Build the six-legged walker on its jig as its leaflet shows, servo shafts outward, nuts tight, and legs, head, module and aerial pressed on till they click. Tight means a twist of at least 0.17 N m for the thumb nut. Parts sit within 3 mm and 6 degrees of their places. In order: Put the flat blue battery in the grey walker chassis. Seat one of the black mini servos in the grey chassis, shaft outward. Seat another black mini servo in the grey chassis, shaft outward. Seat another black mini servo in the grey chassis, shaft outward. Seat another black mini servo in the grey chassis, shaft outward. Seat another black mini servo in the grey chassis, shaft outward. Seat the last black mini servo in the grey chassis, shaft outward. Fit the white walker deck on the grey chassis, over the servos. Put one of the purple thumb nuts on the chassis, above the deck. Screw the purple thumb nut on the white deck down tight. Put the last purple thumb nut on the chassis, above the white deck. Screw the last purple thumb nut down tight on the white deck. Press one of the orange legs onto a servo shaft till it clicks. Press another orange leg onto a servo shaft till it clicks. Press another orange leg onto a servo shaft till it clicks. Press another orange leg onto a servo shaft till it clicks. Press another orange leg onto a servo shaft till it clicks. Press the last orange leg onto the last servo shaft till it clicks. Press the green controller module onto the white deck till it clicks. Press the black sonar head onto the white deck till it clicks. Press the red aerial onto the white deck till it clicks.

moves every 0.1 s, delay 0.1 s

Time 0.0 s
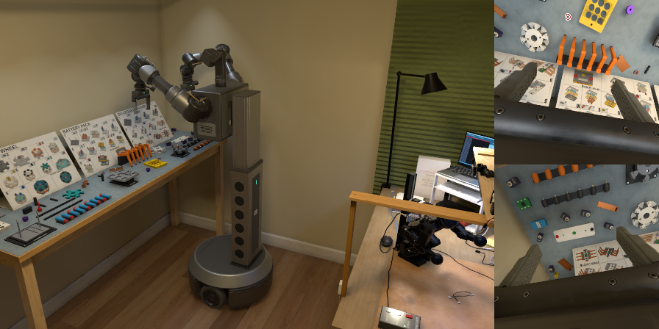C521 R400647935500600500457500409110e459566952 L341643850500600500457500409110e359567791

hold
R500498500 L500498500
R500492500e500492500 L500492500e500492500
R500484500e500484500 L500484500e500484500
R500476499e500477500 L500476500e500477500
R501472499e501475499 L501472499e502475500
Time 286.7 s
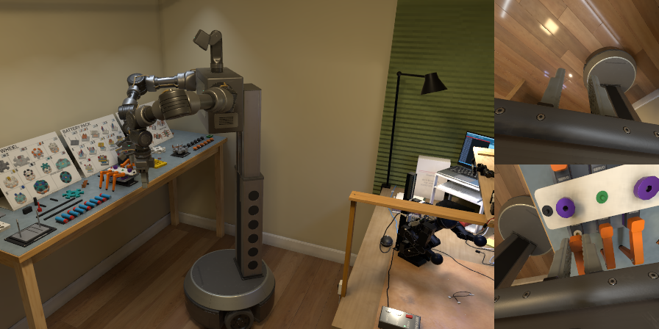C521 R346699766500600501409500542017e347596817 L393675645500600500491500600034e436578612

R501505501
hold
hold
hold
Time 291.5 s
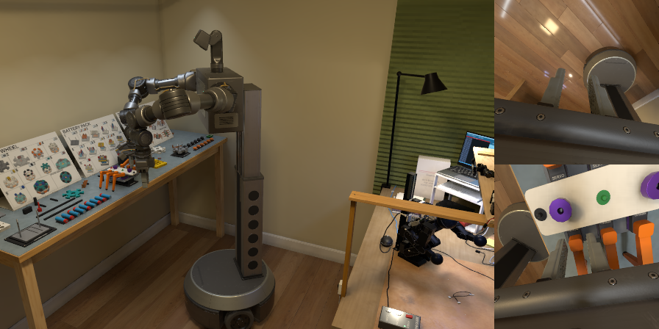C521 R346704767498600497410499543029e347601820 L393675645500600500491500600034e436578612

hold
R500492501500500500513
R500481502e499484504
R500465509499503500500e498472514
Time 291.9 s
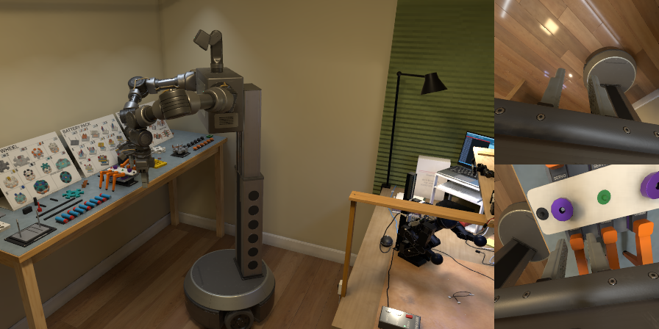C521 R346702767498600497410499543031e347601820 L393675645500600500491500600034e436578612

R502456520499506500500
R503465541499511500500
R504479558499516500500
R505495570499520500500
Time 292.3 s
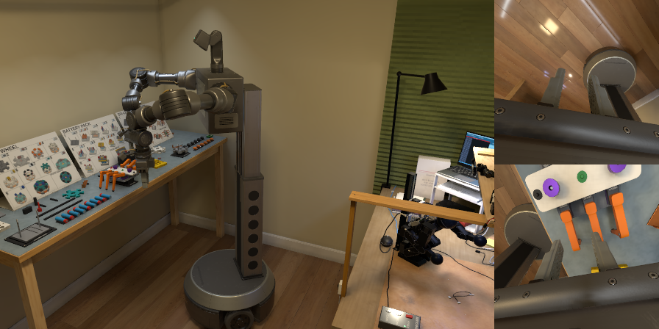C521 R347687781497600496417500556042e348589838 L393675645500600500491500600034e436578612

R505502571499521501500
R505505571499522501500e524502568
R505504570499524501500e530500567
R505504569499526502500e535503565
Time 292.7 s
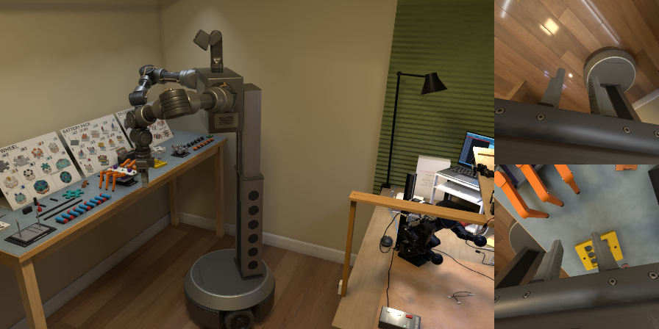C521 R349688807494600495435500576042e354589859 L393675646500600500491500600034e436578612

R506504570499528502500e540505563
R507504571499529502500e546504560
R509504570499529502500
R513504569500530502500
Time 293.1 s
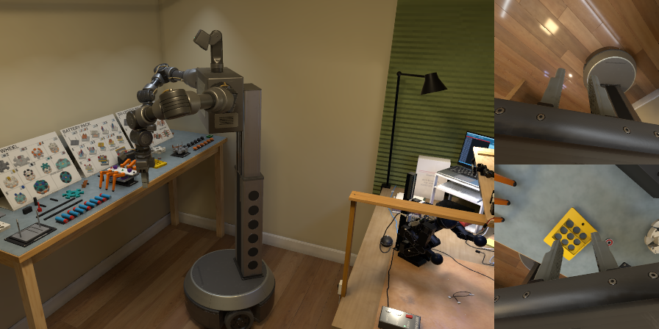C521 R352690839489599497474500597042e376591891 L393675645500600500491500600034e436578612

R517503568500531503500
R521502567501532503500
R525502567501533503500
R530502566501533503500
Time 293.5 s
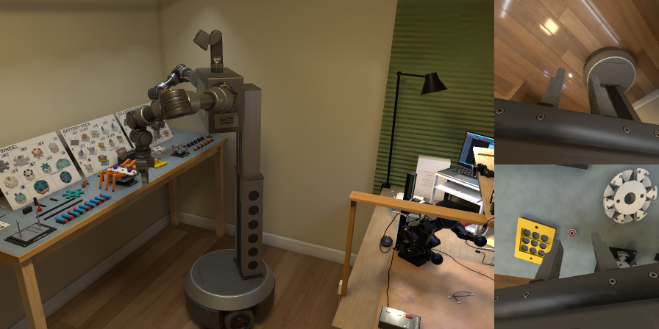C521 R360691866485599503519500598042e401594908 L393675645500600500491500600034e436578612

R533501564501533502500
R536500562502533502500e567510518
R538500559502532502500
R540501559502532502500
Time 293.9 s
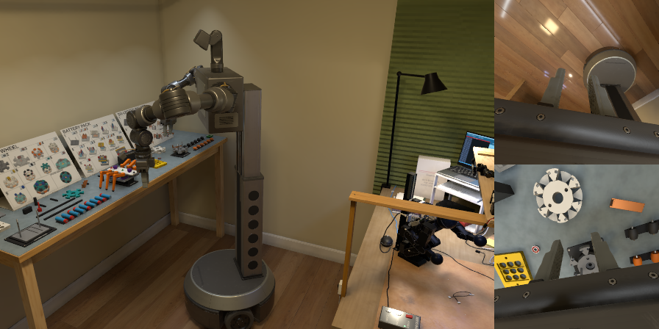C521 R374691892485598511561500579042e429598916 L393675645500600500491500600034e436578612

R541500559502532502500
R541500559503532502500e552504499
R541500559503531501500e546503497
R541500559503529501500e540502495
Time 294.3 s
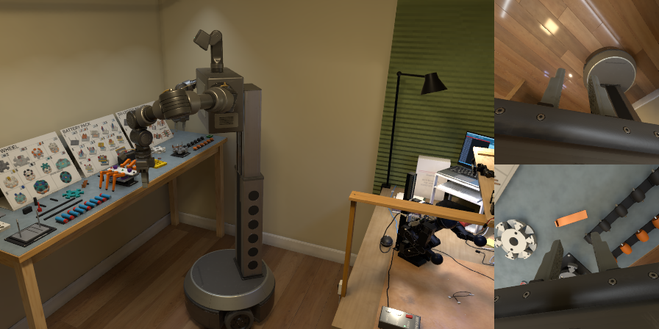C521 R389691913489598519587500549042e447599917 L393675645500600500491500600034e436578612

R541499559503528501500e534502494
R542500559503528500500e528500495
R541500559503527500500e521499496
R541500559503525500500e516500496
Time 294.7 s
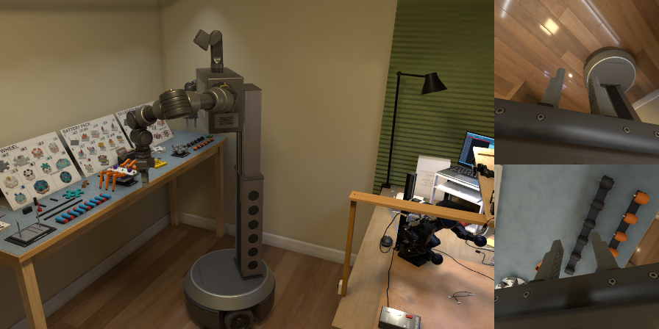C521 R406691937497597525599500511042e461600915 L393675645500600500491500600034e436578612

R541500558503523500500e511501497
R541503557502521500500e503501499
R539510555502520499500e494506501
R530524544502517499500
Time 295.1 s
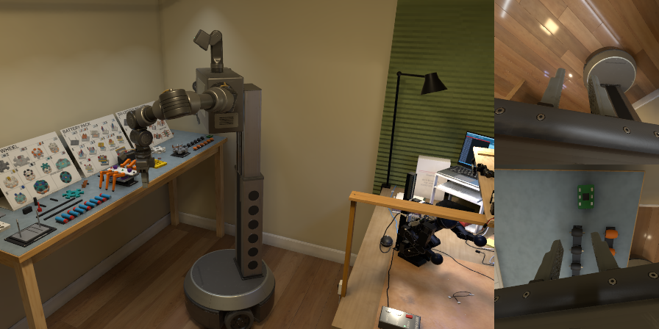C521 R423692960505596527598500479042e466600914 L393675645500600500491500600034e436578612

R521538532502513499500
R509537517502507500500
R501527506
R498513500
